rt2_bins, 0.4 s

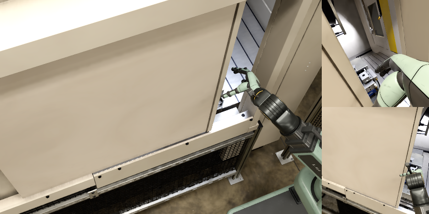R 316 -447 246, 54 -54 -65, -70 -71 0, 96, tips 15 -12 123, 24 105 124, 6 106 125, -10 40 66. Camera 921 279 1757, -19 -43 -88, -93 38 2

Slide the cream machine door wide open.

0 159 117 128 128 128 128 0 128 128 128 128 128 128 128 128 128 128 128 128
